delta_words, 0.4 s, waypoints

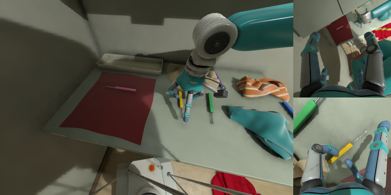R 137 298 229, 0 100 0, -99 0 13, 25, tips 0 -19 111, 95 0 110, 0 20 111, -94 0 111. L -80 -269 258, 0 100 0, 99 0 14, 126, tips 0 73 123, 73 0 123, 0 -73 123, -73 0 123. Base. Head -8 52. Camera 1091, 0 79 61, 100 0 0

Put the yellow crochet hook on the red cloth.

R left 2 down 22 away 1t500501500i502500498m500500500r497500497 L right 0 B500500500
